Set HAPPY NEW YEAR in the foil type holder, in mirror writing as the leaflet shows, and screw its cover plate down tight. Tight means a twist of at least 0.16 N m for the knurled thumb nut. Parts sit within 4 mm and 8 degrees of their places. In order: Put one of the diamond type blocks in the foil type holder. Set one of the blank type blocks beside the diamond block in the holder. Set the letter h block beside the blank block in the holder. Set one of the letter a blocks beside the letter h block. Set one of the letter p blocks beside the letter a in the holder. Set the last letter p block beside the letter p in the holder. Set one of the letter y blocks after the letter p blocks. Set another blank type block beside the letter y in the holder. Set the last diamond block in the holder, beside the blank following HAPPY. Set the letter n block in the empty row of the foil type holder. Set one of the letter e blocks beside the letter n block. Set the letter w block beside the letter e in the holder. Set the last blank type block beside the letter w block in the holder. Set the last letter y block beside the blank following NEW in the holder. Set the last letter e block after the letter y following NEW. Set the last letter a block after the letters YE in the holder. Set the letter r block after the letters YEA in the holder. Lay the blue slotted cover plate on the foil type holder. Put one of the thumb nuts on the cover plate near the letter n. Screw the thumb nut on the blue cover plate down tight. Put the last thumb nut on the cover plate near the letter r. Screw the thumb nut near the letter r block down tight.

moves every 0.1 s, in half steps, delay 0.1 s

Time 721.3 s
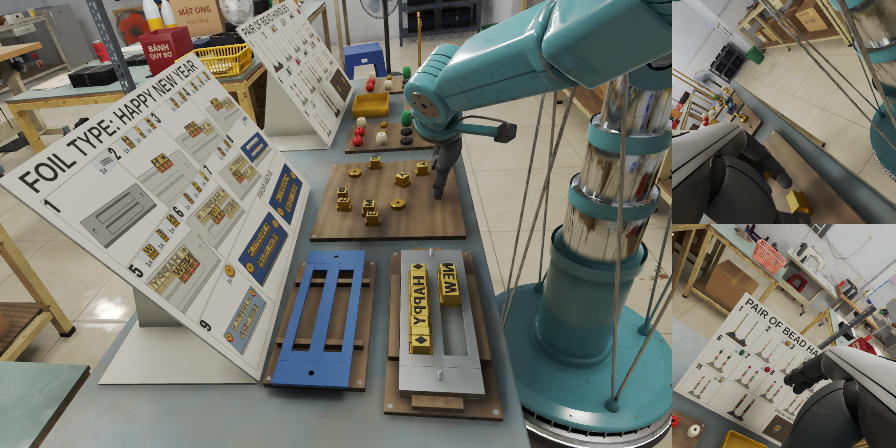C535 R521517487500600500407500537096t515488623i521606624m504606625e588517508 L534590400490599503472501404016t515475624i516431625m507457574e559509320

L497500500496500485500
L499500502497500490500
hold
hold
hold
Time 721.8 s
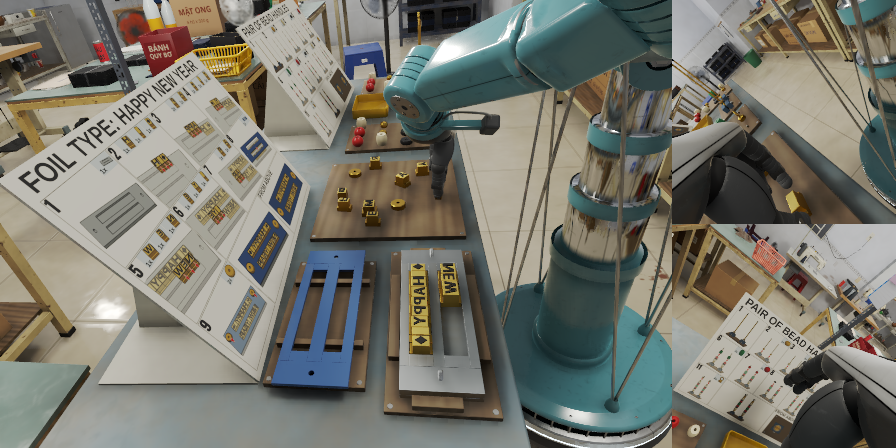C535 R521517487500600500407500537096t515488623i521606624m504606625e588517508 L534590400500600500472500404016t515475624i516432625m507457574e556511323

L498500499t500496499i500503499
L498502499t500499500i499501500
L497504500t500497500i500502500
L497504500t500495499i500505499m500500497
L498504499t500501500i500499500m500500501
hold
L500502500
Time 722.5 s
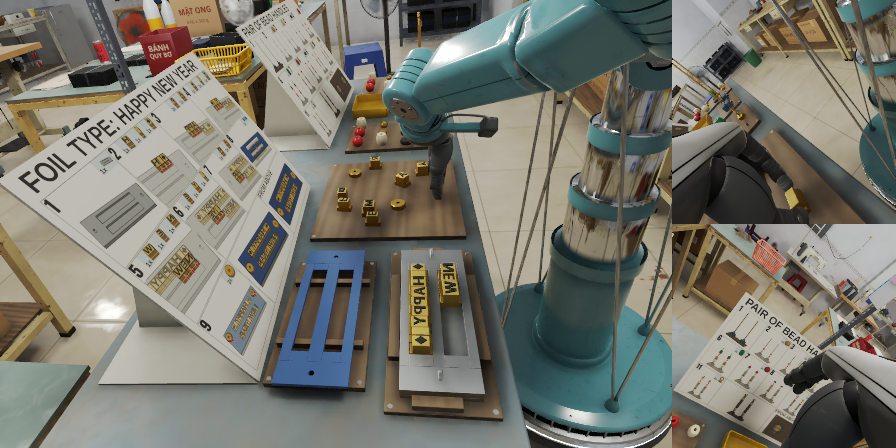C535 R521517487500600500407500537096t515488623i521606624m504606625e588517508 L533591400500600500472500404010t515471624i516435625m507457572e556511323

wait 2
Lt500498500i500502500
Lt500496500i500504500
hold
Lt500497500i500504500
Lt500497500i500504500
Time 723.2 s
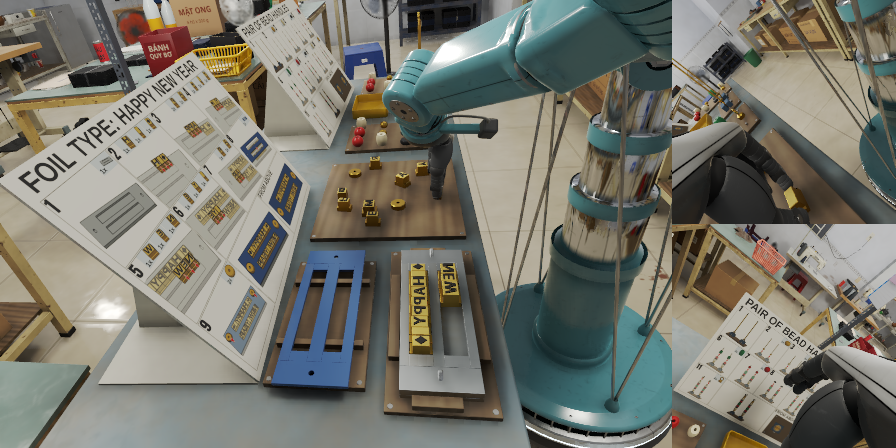C535 R521517487500600500407500537096t515488623i521606624m504606625e588517508 L533591400500600500472500404010t515470624i515435625m507457575e556511324

Li500504500
Lt500497500i500504500
Lt501500500i500501500
Lt501496499i501505499m500500498
Lt500495498i501506498m500500497
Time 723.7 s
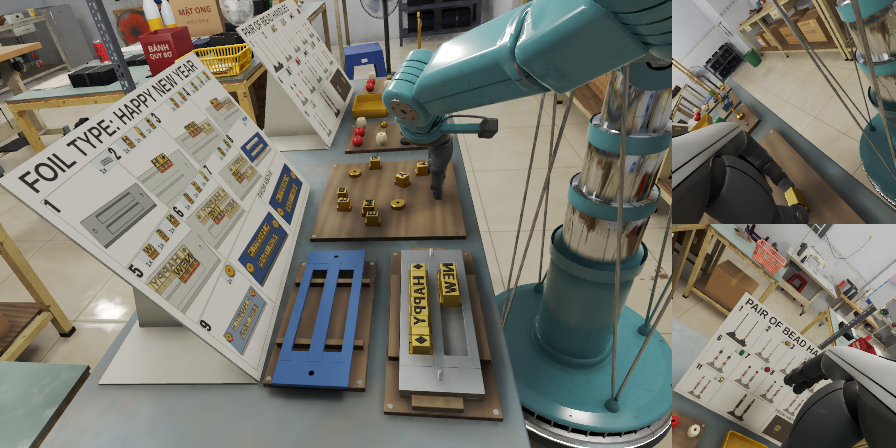C535 R521517487500600500407500537096t515488623i521606624m504606625e588517508 L533591400500600500472500404007t515469624i515438626m507457575e556511324

Lt500493498i501507498m500500497
Lm500500497
Lm500500497
Lm500500497
Lm500500497
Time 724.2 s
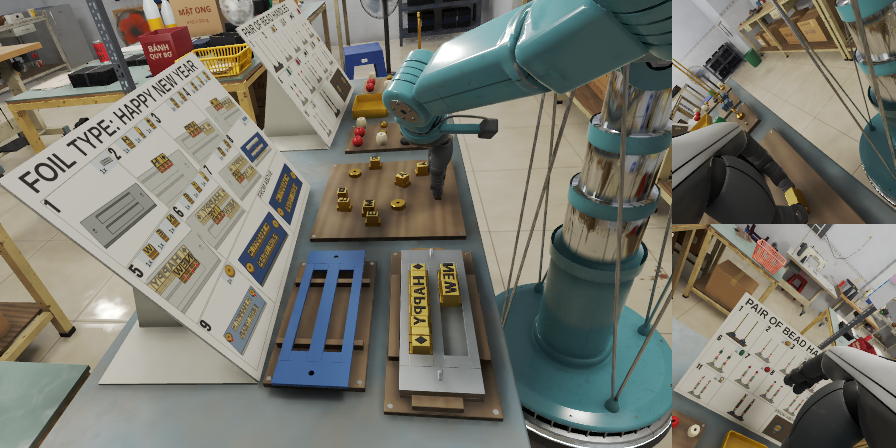C535 R521517487500600500407500537096t515488623i521606624m504606625e588517508 L533591400500600500472500404006t515468624i516439625m507456568e556511324

hold
Lm500500497
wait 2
Lm500499498
L499496502
L499492502
L499490502
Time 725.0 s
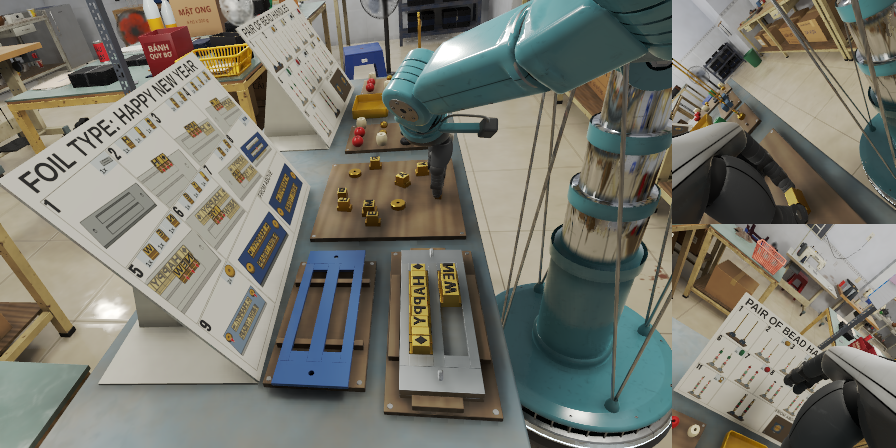C535 R521517487500600500407500537096t515488623i521606624m504606625e588517508 L533591400500600500472500404006t515468624i516439625m507455564e556511323

L500490500
L500490500
L501490498
L500490500
L500490500
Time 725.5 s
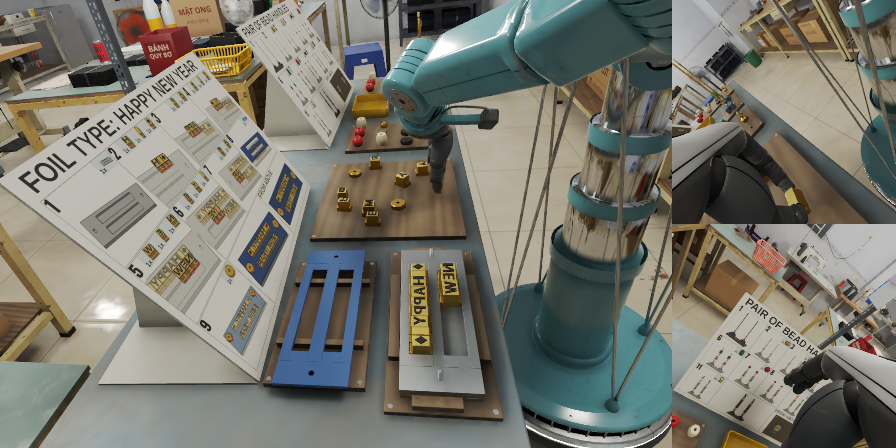C535 R521517487500600500407500537096t515488623i521606624m504606625e588517508 L533588400500600500472500404006t515468624i516439625m507455564e556510322

L499488502
L500488500
L500490500500498500500
L498492499
L499494494500496500500
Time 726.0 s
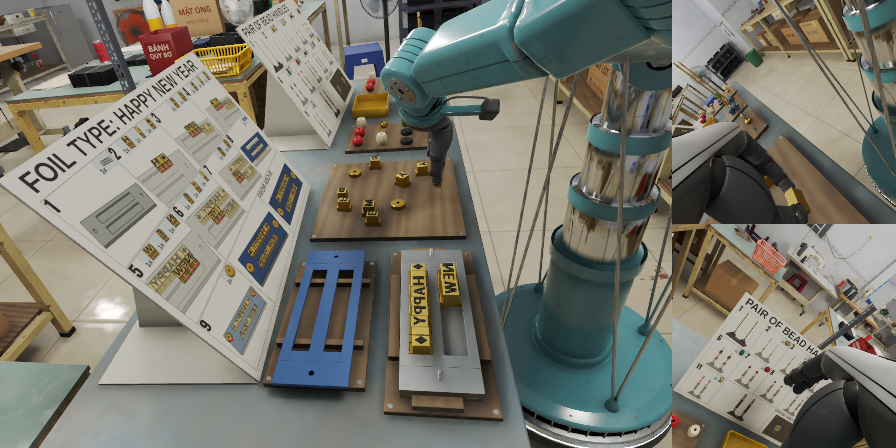C535 R521517487500600500407500537096t515488623i521606624m504606625e588517508 L533585400500600500473500404006t515468624i516439625m507455564e555509322

L500494490500492500500
L499498484500490500500
L498498483500488500500
L498500483500488500500
L499500484500488500500
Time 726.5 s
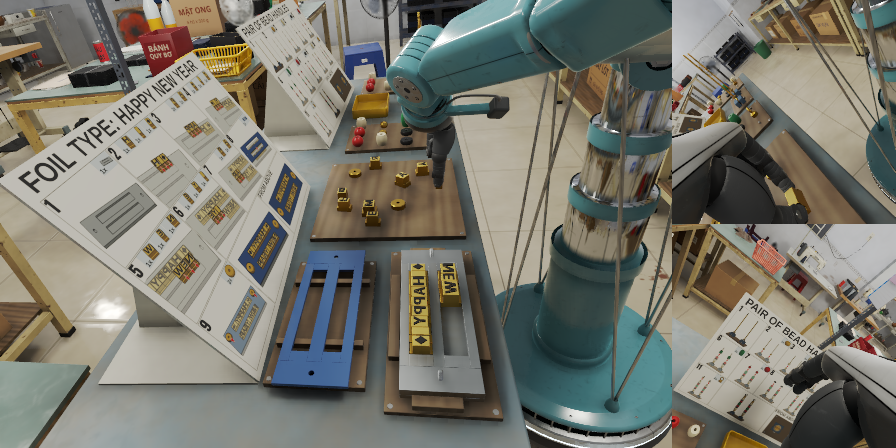C535 R521517487500600500407500537096t515488623i521606624m504606625e588517508 L533584397500600500481500402006t515468624i516439625m507455564e557506319

L500500483500488500500
L499498482500486500500
L499498482500486500500
L499500482500488500500
L498502483500488500500
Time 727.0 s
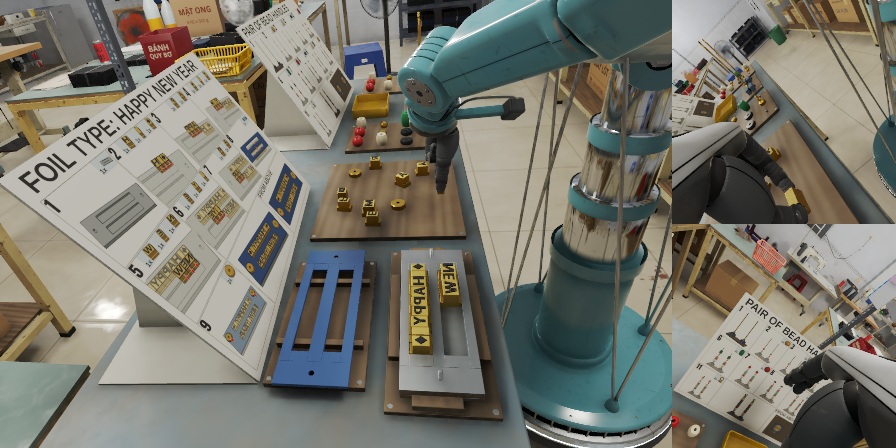C535 R521517487500600500407500537096t515488623i521606624m504606625e588517508 L532584392500600500494500400006t515468624i516439625m507455564e559502314

L496500485500488500500
L499500484500488500500
L499500484500488500500
L499500484500488500500
L498498483500488500500
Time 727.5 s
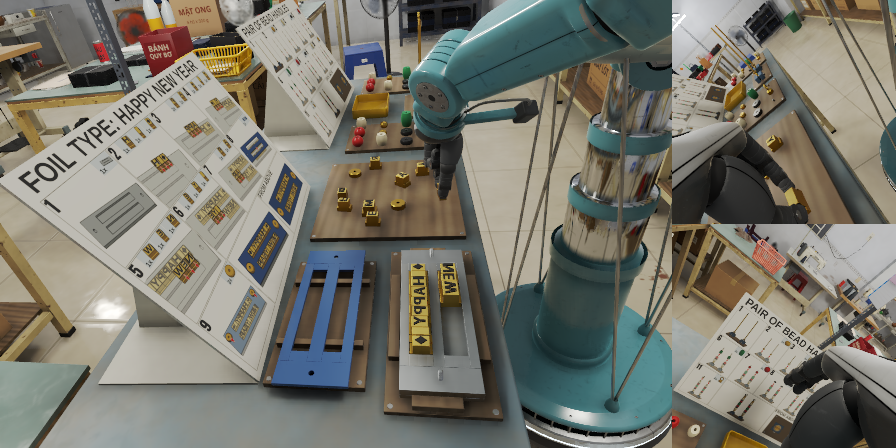C535 R521517487500600500407500537096t515488623i521606624m504606625e588517508 L532584388500600500504500400006t515468624i516439625m507455564e561500312

L498500483500486500500e500482490
L498500483500486500500
L498502483500488500500
L496502485500488500500
L496500482500488500500
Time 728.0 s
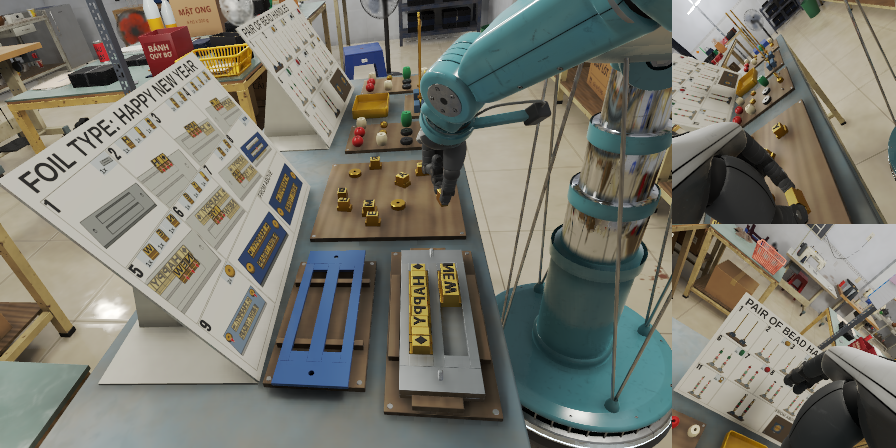C535 R521517487500600500407500537096t515488623i521606624m504606625e588517508 L531585383500600500517500401006t515468624i516439625m507455564e562495309

L496498482500488500500
L498500483500488500500
L498500483500488500500
L499500482500486500500
L498500483500486500500
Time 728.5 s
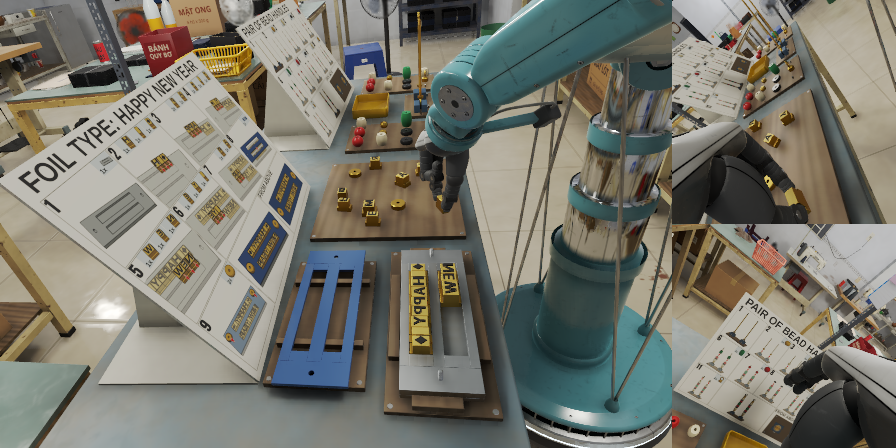C535 R521517487500600500407500537096t515488623i521606624m504606625e588517508 L530584379500600500528500404006t515468624i516439625m507455564e563492306

L499500484500488500500
L498498483500488500500
L499500484500488500500
L498500483499488502500e523502492
L498500483499486502500e528506493
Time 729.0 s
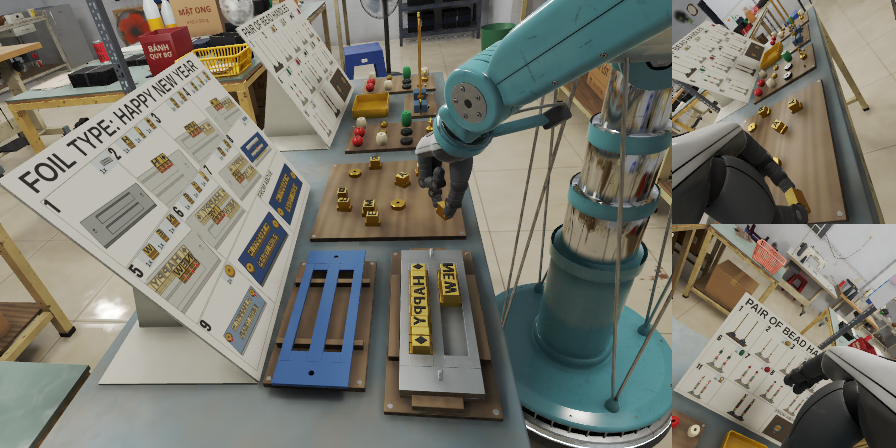C535 R521517487500600500407500537096t515488623i521606624m504606625e588517508 L530584374500600500539500408006t515468624i516439625m507455564e567491304

L498500483500486500500e525504494
L498500486500490500500e521504496
L498502489500492500500e520506497
L499500492500494500500e518506499
L500500493500496500500e516506499
